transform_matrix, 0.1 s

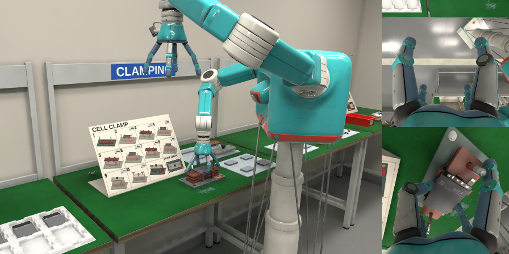R 346 -147 57, -1 -1 -100, -53 85 0, 58, tips 0 -35 123, 84 0 118, 0 36 123, -85 0 118. L 427 335 537, 0 0 -100, 0 -100 0, 126, tips 0 73 123, 73 0 123, 0 -73 123, -73 0 123. Base. Camera 313 1237 614, 6 -97 -25, -100 -7 2
right matrix: -0.846 -0.533 -0.009 0.346 -0.533 0.846 -0.010 -0.147 0.013 -0.004 -1.000 0.057; gripper: 0.058; thumb: 0.000 -0.035 0.123; index: 0.084 0.000 0.118; middle: 0.000 0.036 0.123; ring: -0.085 0.000 0.118
left matrix: 1.000 0.000 -0.002 0.427 0.000 -1.000 0.000 0.335 -0.002 0.000 -1.000 0.537; gripper: 0.126; thumb: 0.000 0.073 0.123; index: 0.073 0.000 0.123; middle: 0.000 -0.073 0.123; ring: -0.073 0.000 0.123
base: 0.000 0.000 0.000

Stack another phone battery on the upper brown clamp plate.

right matrix: -0.846 -0.533 -0.009 0.346 -0.533 0.846 -0.010 -0.148 0.013 -0.004 -1.000 0.055; gripper: 0.043; thumb: 0.000 -0.030 0.122; index: 0.083 0.000 0.118; middle: 0.000 0.028 0.121; ring: -0.088 0.000 0.115
left matrix: 1.000 -0.001 -0.001 0.427 -0.001 -1.000 -0.001 0.335 -0.001 0.001 -1.000 0.537
